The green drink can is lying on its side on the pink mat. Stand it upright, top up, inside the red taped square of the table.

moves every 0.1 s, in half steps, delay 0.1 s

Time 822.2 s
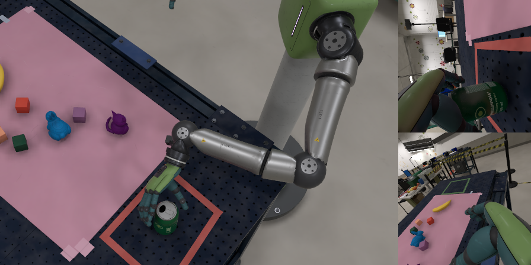C559 R497785536455552428416503555096t515488623i521606624m504606625r487607622l472604602e547806628 L510825381529563428592503540096t515509624i521397625m504397625r487396622l472399604e598786395

L476438560
L482454545e463490514
L488472525
L494488510
hold
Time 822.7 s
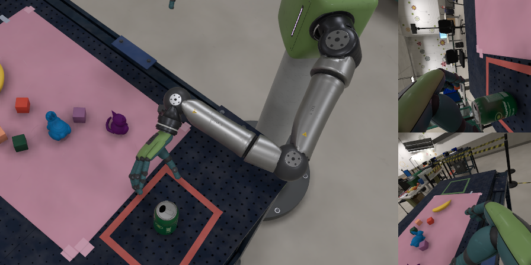C559 R497785536455552428416503555096t515488623i521606624m504606625r487607622l472604602e547806628 L504811395529563428592503540096t515509624i521397625m504397625r487396622l472399604e587784399

L501500498
hold
hold
hold
hold
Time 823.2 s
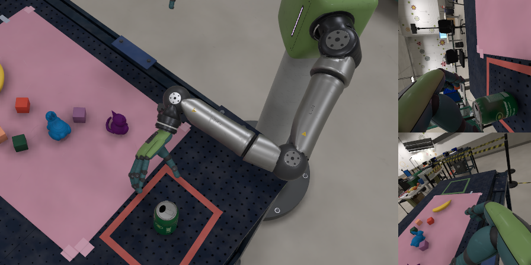C559 R497785536455552428416503554096t515488623i521606624m504606625r487607622l472604602e547806628 L504810395529563428592503540096t515509624i521397625m504397625r487396622l472399604e587784399

hold
hold
hold
hold
hold
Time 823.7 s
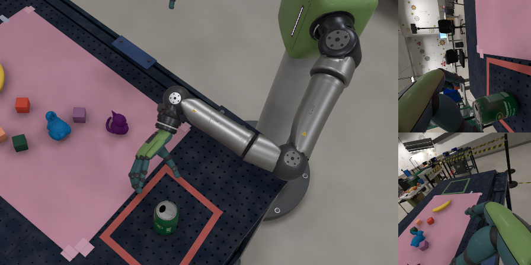C559 R497785536455552428416503554096t515488623i521606624m504606625r487607622l472604602e547806628 L504810395529563428592503540096t515509624i521397625m504397625r487396622l472399604e587784399

done
